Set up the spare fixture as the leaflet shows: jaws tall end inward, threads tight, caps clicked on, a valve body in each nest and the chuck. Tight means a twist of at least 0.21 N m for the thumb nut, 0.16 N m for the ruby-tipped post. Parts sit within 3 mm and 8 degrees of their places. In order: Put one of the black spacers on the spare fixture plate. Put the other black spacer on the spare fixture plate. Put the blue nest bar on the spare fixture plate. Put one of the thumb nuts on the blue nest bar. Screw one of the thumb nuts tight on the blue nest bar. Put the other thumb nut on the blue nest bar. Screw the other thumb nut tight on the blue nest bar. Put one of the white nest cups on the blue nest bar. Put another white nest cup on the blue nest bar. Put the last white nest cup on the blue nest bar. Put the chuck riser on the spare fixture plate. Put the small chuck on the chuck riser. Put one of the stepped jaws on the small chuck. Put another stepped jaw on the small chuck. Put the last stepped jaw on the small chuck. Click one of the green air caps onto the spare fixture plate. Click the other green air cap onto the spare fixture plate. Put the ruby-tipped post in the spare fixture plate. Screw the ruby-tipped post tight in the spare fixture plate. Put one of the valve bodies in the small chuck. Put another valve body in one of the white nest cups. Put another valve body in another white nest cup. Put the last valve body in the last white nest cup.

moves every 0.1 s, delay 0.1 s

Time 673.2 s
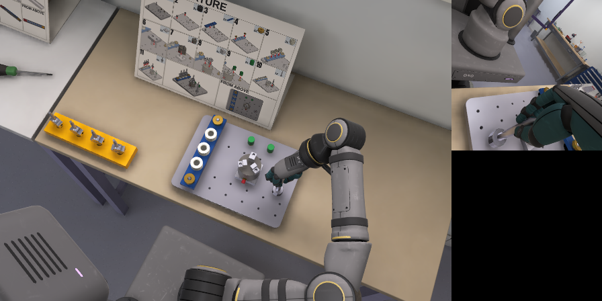C568 R536754335499600497401499485004t511533604i519548605m505551604e552716267

R500501501
hold
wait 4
R500500500500504500500
R500500500500510500500
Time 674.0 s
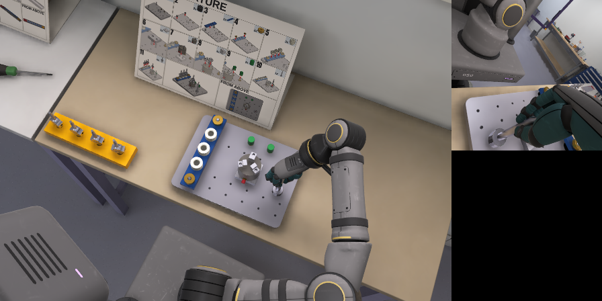C568 R536754335499600497401498485004t511533604i519548605m505551604e552716267

R500500500500516500500
R500501500500521500500
R500500500500524500500
R499500500500525500500
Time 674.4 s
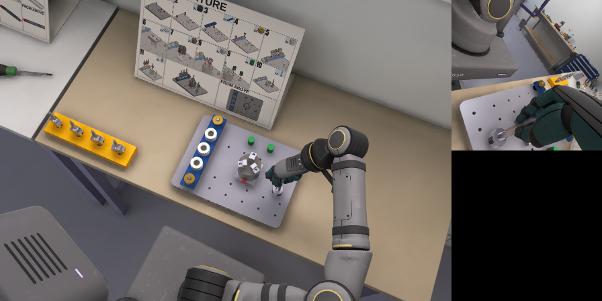C568 R536754335498600498400499502004t510533604i519547605m505552604e551716263

R499500500500525500500
R499500500500525500500
R499500500500525500500
R499501500500525501500
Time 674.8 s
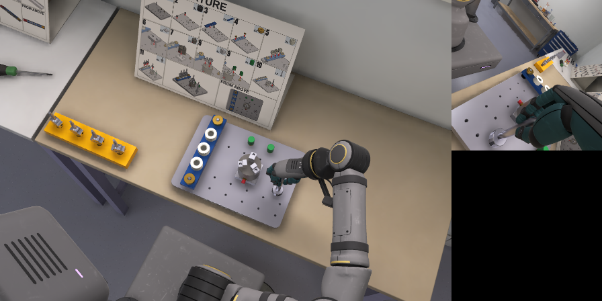C568 R536754335498600498405499530004t510533604i519546605m505552604e549713256

R499500500500525501500
R500500500500525501500
R500500501500525500500
R499500501500526500500
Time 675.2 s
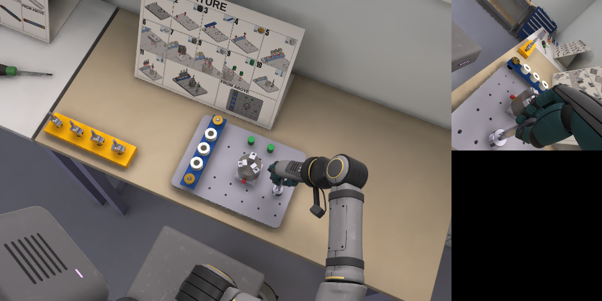C568 R536754335497600499419498558004t509533604i518546604m505552604e543709247

R499500501500526500500
R499500501500526500500
R499500501500525500500
R499500501500525500500
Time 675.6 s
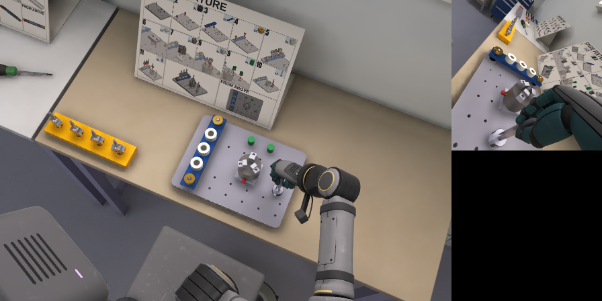C568 R535754335497600499436499577004t509533604i518546604m505552604e538706242

R500500501500525500500
R500500501500525500500
R500500501500525500500
R500501501500525500500
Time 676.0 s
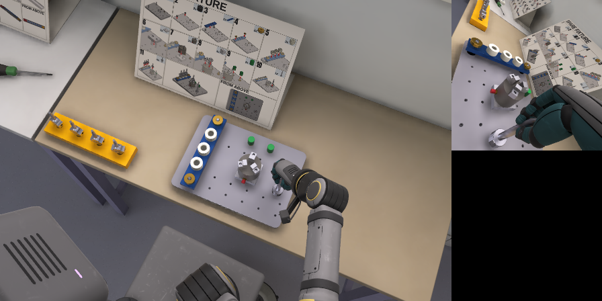C568 R535754335497600500460499592003t509533604i518546604m505552604e530701238

R500501501500525500500
R500500501500525500500
R500500501500525500500
R500500501500525500500
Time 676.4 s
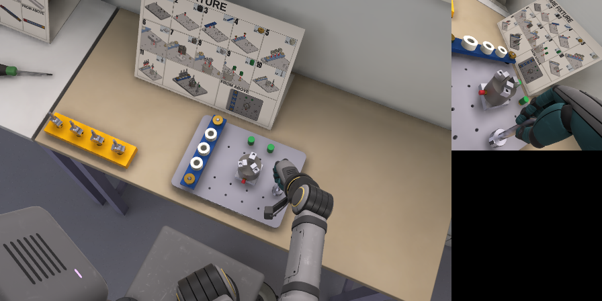C568 R535754335497600501487499599003t509533604i518546604m505552604e520695236

R500500501500525500500
R500500501500525500500
R500500501501525500500
R500500501501525500500
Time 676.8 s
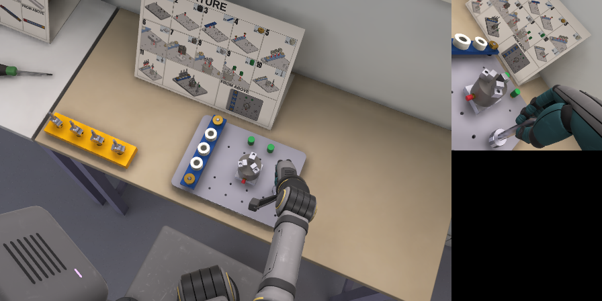C568 R535754335498600502519498598003t509533604i518546604m505552605e506689237

R500500501500525500500e468490510
R500500502500525500500
R500500502500525500500
R500500501500525500500
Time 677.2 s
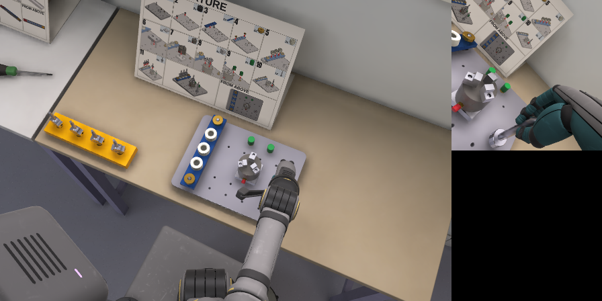C568 R534754336499600503546498589003t509533604i518546604m505552605e496686241

R501500501500525501500
R501500501500526501500
R501500501500526500500
R501500501500526500500
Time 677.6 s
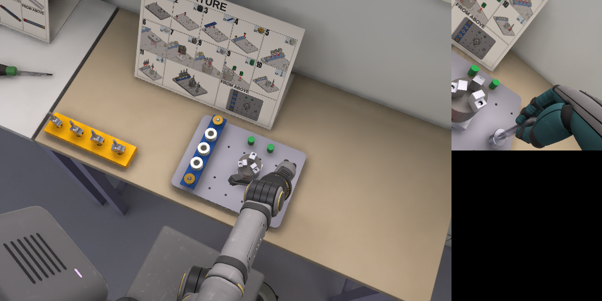C568 R534754336499600503569498572003t509533604i518545604m505552605e487683246

R501500501500525500500
R501500501500525500500
R501500501500525500500
R501500501500525500500
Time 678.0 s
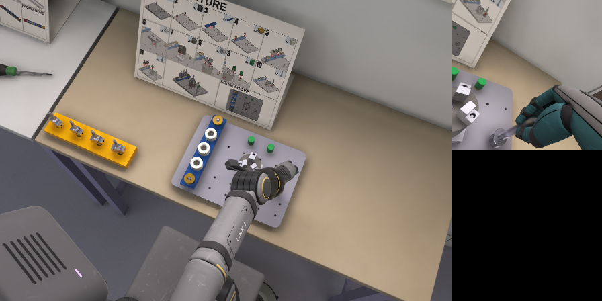C568 R534754336500600503586498550003t509533604i518545604m505552605e482682252

R501500501500525500500
R501500501500525500500
R501500501500526500500
R501500501500526500500
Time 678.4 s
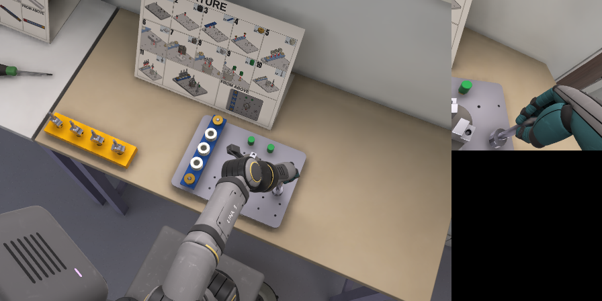C568 R534754337501600503596498528003t509533604i518545604m505553605e481681256

R501500501500526500500
R502500500500525500500
R502500500500525500500
R502500500500525500500t502499501i499505502m498495501
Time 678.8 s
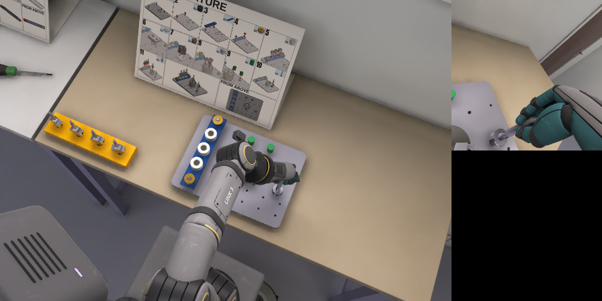C568 R535754337502600503600498499003t510533604i518545604m505553605e483680263

R502500500500525500500t502498501i498509502m498493500
R501500500500525500500t503498501i498511502m498493500
R501500501500525500500t503499501i497508501m499492499
R501500502500525500500t503501500i499500500m500492498
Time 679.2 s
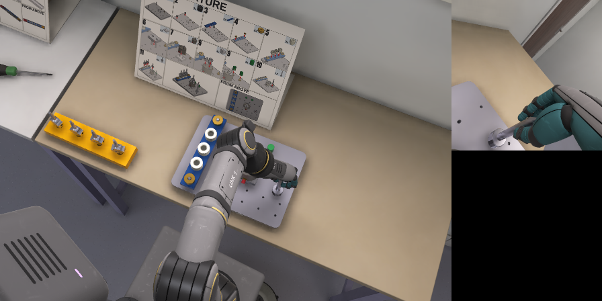C568 R535754337503600502596498471008t512530605i517555606m502549606e487679270

R501501502500525500500t500502499i501495499m501494497
R501501502500525500500t498502499i502493499m502497497
R501500502500525500500t498503499m502502498
R501499502500525501500t499504499m502504499
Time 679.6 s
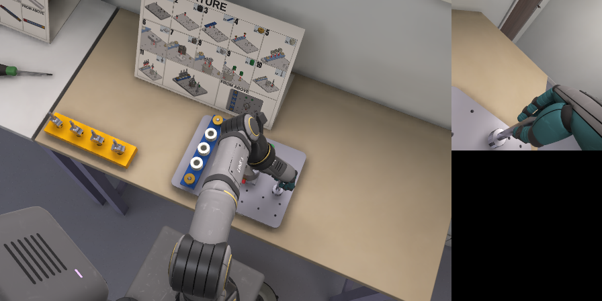C568 R535755337503600501584498446006t512531605i517551606m503548606e493679277

R501499502500525501500i501495499m503504499
R502499501500525500500t500505498i501494498m502501499
R502500501500525500500i500492497m501498499
R502500500500525500500m499494499
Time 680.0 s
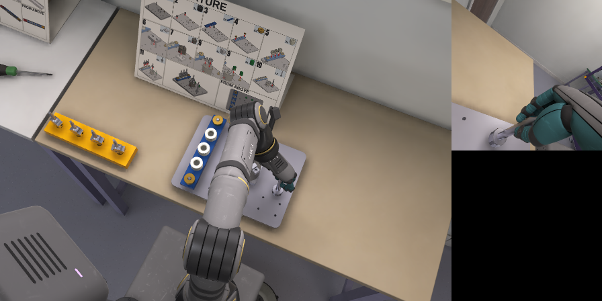C568 R536754337503600501565498424006t511532604i519549605m505553605e498680283

R501500500500525500500
R501500500500524500500
R501500500500522500500t501500500i499503501m499497500
R501500500500518500500t502501501i498505502m498495500
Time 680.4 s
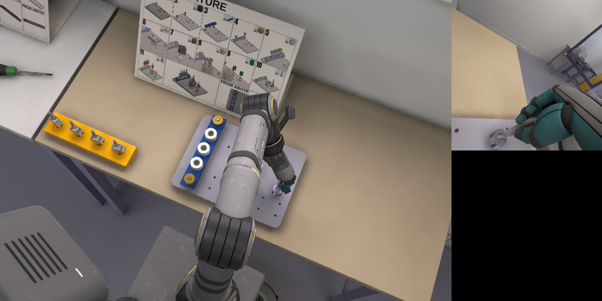C568 R536755337503600500542498409004t510532604i519546604m504551606e502681288

R500500500500512500500i497507502m498492499
Rt503503500i497505501m499491497
Rt502504500i499501500m501491496
Rt502504499i501497499m502495496
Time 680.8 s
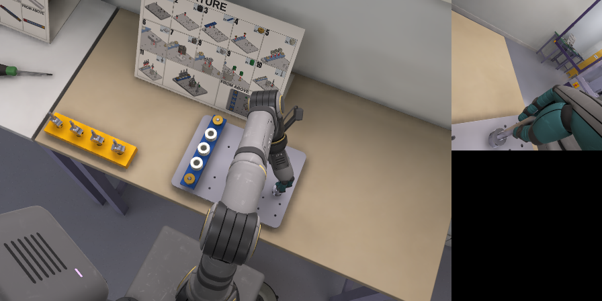C568 R536755337503600499529498404006t513532605i515554607m501547606e504682290

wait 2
Rt499499499i501495499m501503501
Ri502492498m502506502
Rt499499498i501491497m503507502
Rt499500498
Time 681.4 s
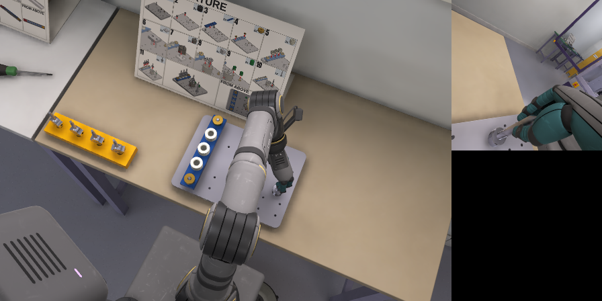C568 R536755337503600499529498404006t513531605i518551606m504549606e504683290

Rt499501499m501501500
Rt500493501i500508501m498501499
Rt500485502i500515501m498506499
Rt500486501i499519500m498508499
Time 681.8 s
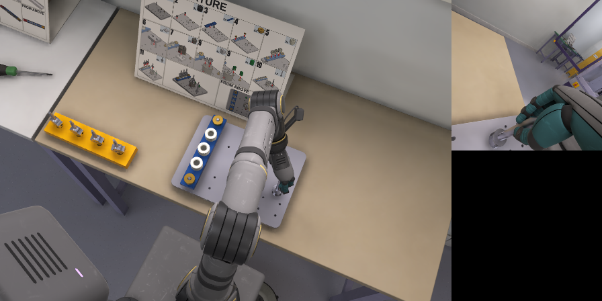C568 R536755337503600499529498404008t512530603i519548605m505554606e504683290

R501500500t500491500i499510499
Rt500497500i499502500
hold
R501499499500497501500i500498500
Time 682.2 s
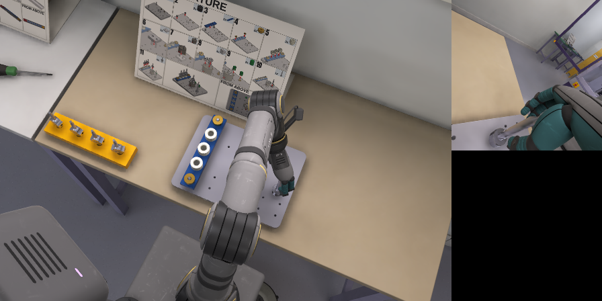C568 R536755337503600499529498404033t512517605i518563605m503561605e504683290

R500499498500490503500
R500498497500478503500i500499500
R500499497500463502500
R500499498500452501500
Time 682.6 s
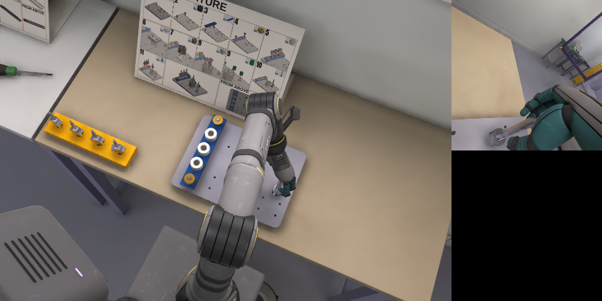C568 R536754336501600500542499409032t512517605i518562605m503562605e503682289

R500499499500445500500
R500499500500442500500
R500499500500442500500
R500499500500442500500
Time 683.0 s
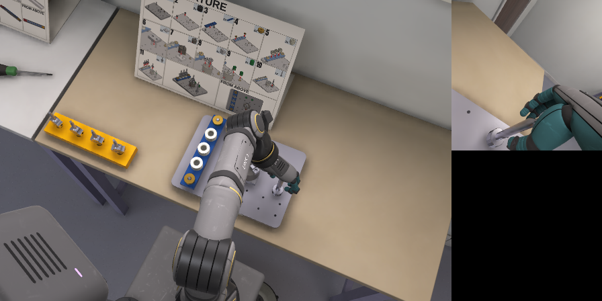C568 R536754336500600500586500449032t512517605i518562605m503562605e494679278

R501499500500442500500
R501500500500442500500
R501500500500441500500
R500500500500441500500
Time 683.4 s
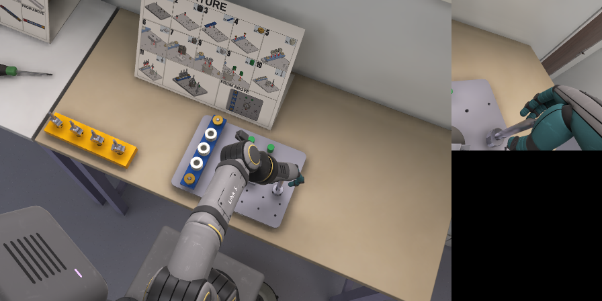C568 R536754336500600500598500520032t512517605i518562605m503562605e482680260

R501499500501441500500
R501499500501442500500
R502499500501442500500e539510464
R502500500500442499500
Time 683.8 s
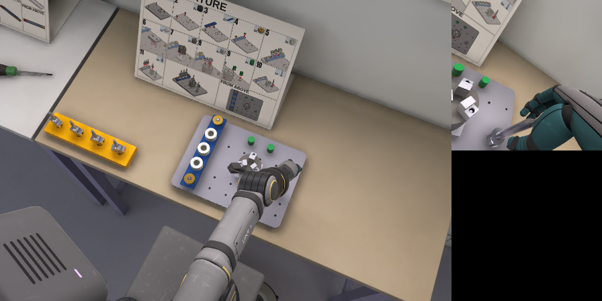C568 R535754336499600500571500570032t512517605i518562605m503562605e484682251

R502500500500442499500
R502501500500441500500e569519478
R501501501500441500500
R501502501500441500500e574527494
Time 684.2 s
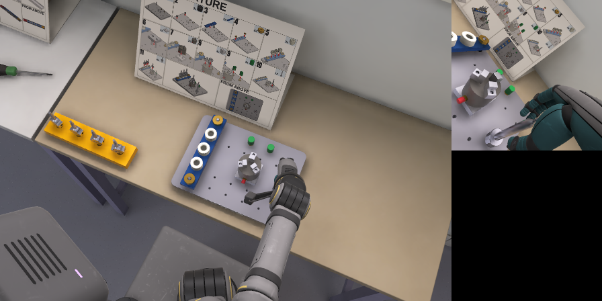C568 R535754336500600500514500599032t512517605i518562605m503562605e501686241

R501502501500441500500
R501502500500441500500
R501501500499441500500
R500501501500442500500
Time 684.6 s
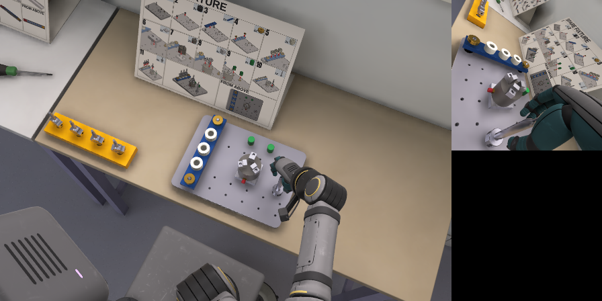C568 R536754336500600500450499587032t512517605i518562605m503562605e525695240

R500500501500442500500
R500501501500442500500
R500500501500442499500
R500500501499447499500
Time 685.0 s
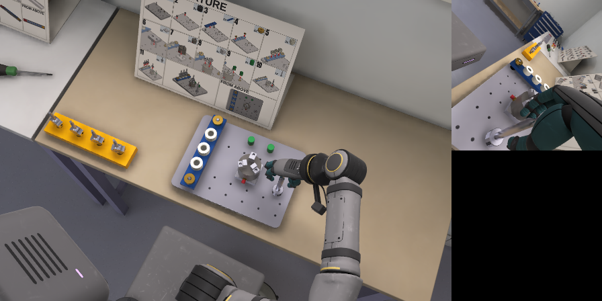C568 R536754336499600500408499539032t512517605i518562605m503562605e541704251

R500500501499457499500
R500500500499471500500
R500500500500484500500
hold
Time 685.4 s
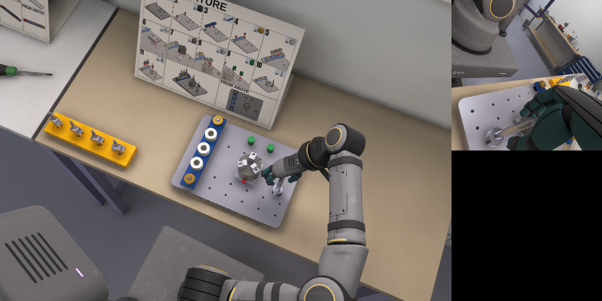C568 R536754336500600500400500493032t512517605i518562605m503562605e548709264

hold
hold
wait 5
Rt500503500i500498500m500498500
Rt500506500i500495500m500495500
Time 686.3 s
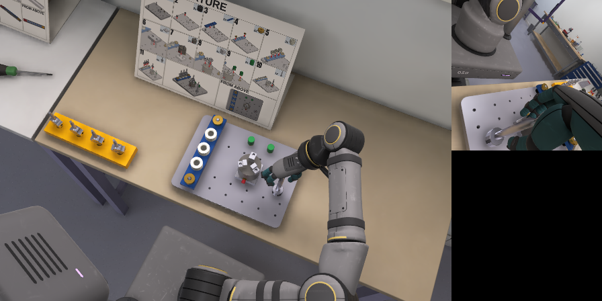C568 R536754336500600500401500490032t512517605i518562605m503562605e548710265

Ri500495500m500495500
Rt500506500i500495500m500495500
Rt500505500i500495500m500495500
Rt500505500i500495500m500495500
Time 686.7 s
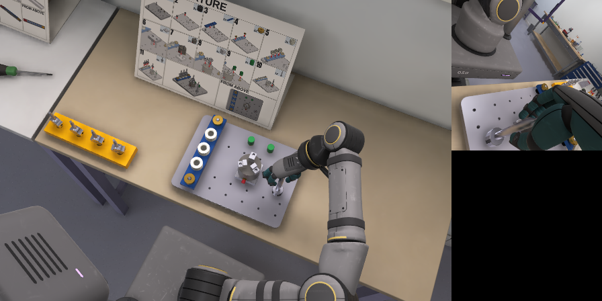C568 R536754336500600500401500490020t512523605i518556605m503556605e548710265

Rt500505500i500495500m500495500
Rt500506500i500495500m500495500
Rt500506500i500494500m500495500
Rt500501500i500494500m500495500
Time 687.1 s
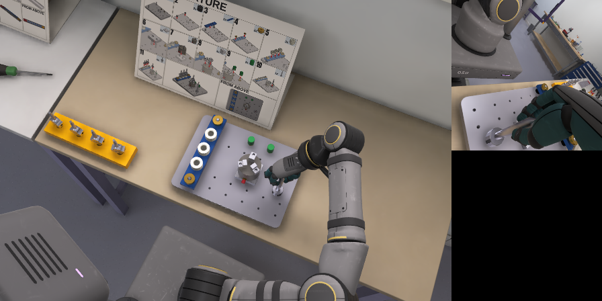C568 R536754336500600500401500490008t512529605i518550606m503549605e548710265

Rt500500499i500499499m500494499
R500501500500506500500i500500499m500494500
R501501500500513500500t501510497i499494498m500499499
R501501500500525500500t501515496i499490497m500500499
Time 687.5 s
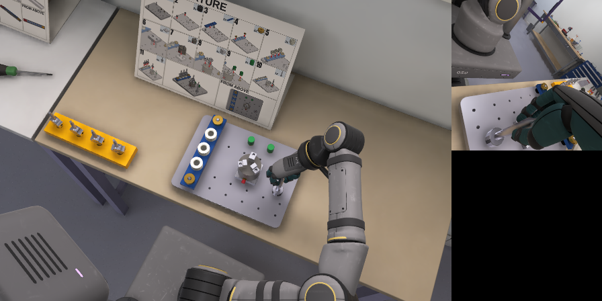C568 R536754336500600500400500492006t512528605i518549606m503544606e548709265

R500501500500534500500t502516496i499489497m500500498
R500500500500541500500t502514496m501498499e484489466
R500500500500544500500m501497499
R500500501500545500500t505515495i499489496m501497498
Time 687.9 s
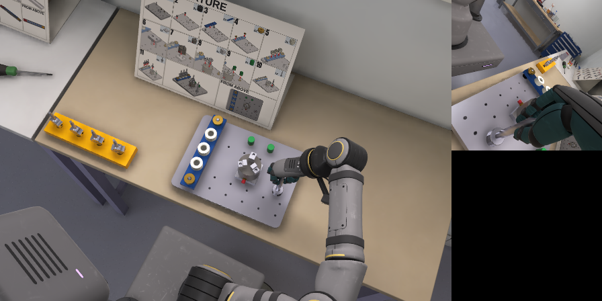C568 R536755336500600500406500535003t510530605i518548606m504545605e543706254

R500501501500545501500t505513495i499490496
R500501501500544501500m500497498
R500500501500544501500t505514496
R500500501500544500500t506514496
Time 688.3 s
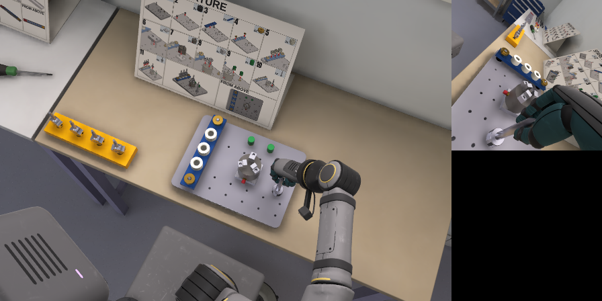C568 R535755336500600500430500572003t510530605i518547606m504545604e536701246

R500500501500545500500
R501500501500545500500
R501500501500545500500
R501500501500544500500
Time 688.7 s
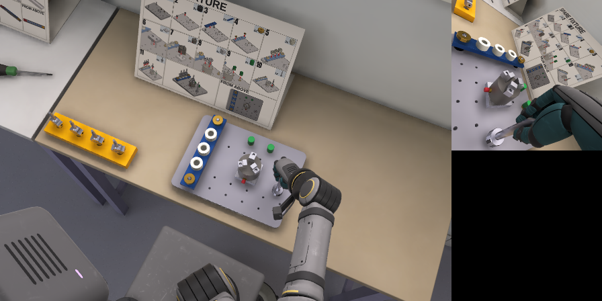C568 R535755336500600500480500598004t511530605i518547606m504545604e516691240

R501500501501544500500
R501500500501544500500
R500500500500545500500
R500500501500545500500
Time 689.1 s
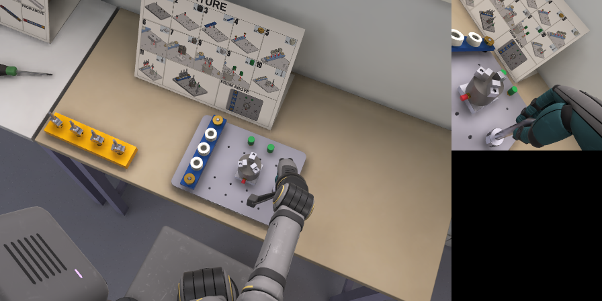C568 R535755336500600500529500596004t511530605i518548606m504545604e499685242

R500500501500545500500
R501500501500545500500e461493523
R501500501500545500500
R501500501500545500500t506514495m500498499
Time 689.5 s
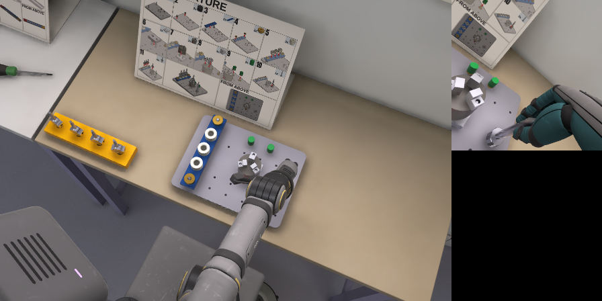C568 R535755336500600500567500574004t511530605i518548606m504545604e487683248

R501500501501545500500
R501500501501545500500
R501500501501545500500
R501500501500545500500
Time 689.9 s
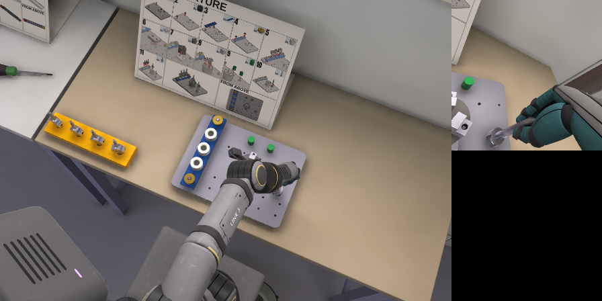C568 R536755336500600500596500527003t512530605i518548606m504545604e481681259

R501500501500545500500t505515495i499489496
R501500501500545500500t506517494i499488496m500497499
R501500501500545500500t506518493i499487495
R501500500500545500500t506519493m500496499
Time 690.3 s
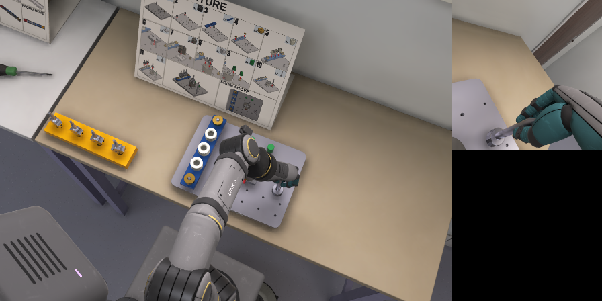C568 R536755336500600500599500483003t512530605i518548606m503545604e484679267

R501500500500545500500
R501500500500545500500
R501500500500545500500
R501500500500545500500
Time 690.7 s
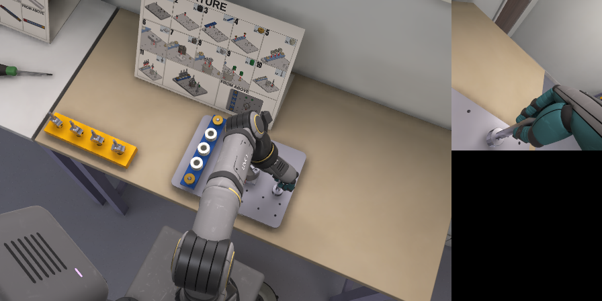C568 R536755336500600501578500438003t512531605i518548606m503544605e494679278

R501500500500544500500t506517494m500498499
R501500500500539501500
R501500500500532501500t506519493i499486494
R501500500499521500500t505515495i499489496m501499499
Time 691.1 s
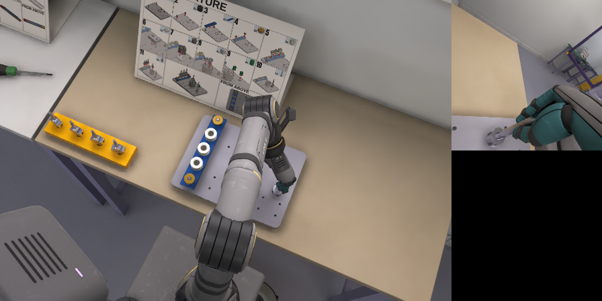C568 R536755336500600501541500409003t512531605i518548606m503544605e502681287

R500500500499511500500t505514495
hold
hold
R501500500
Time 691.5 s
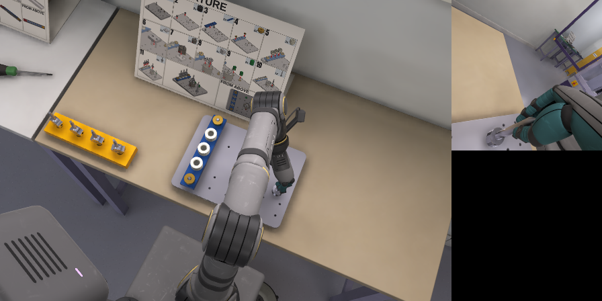C568 R536755336500600500528500404003t513531605i518548606m504545605e505683289

hold
Rt503508498i500493498m500499500
Rt500501500i500499500m500499500
Rt500499500i500501500m500501500
Rt500499500i499502500m500502500
Rt501498500i499502500m500503500
Rt501498500i500502500m500503500
Rt501494499i500507499m500508500
